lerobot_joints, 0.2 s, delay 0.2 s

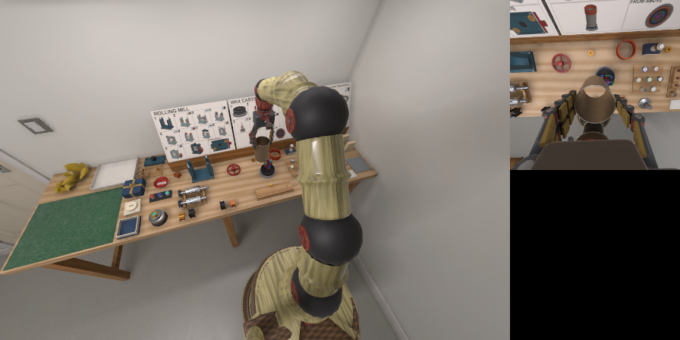R joints 6 20 17 78 0 65 -5, 671 -69 280, 0 1 -100, -3 -100 -1, 75. Torso joints 255. Camera 52 168 890, 59 -19 -79, -30 -95 0
{"j1.pos": 6.4, "j2.pos": 20.1, "j3.pos": 17.2, "j4.pos": 77.6, "j5.pos": 0.5, "j6.pos": 64.8, "j7.pos": -5.1, "grip.pos": 57, "t1.pos": 255.0}

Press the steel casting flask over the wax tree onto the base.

{"j1.pos": 10.4, "j2.pos": 22.1, "j3.pos": 17.1, "j4.pos": 75.8, "j5.pos": 0.0, "j6.pos": 64.6, "j7.pos": -8.8, "grip.pos": 47, "t1.pos": 255.1}
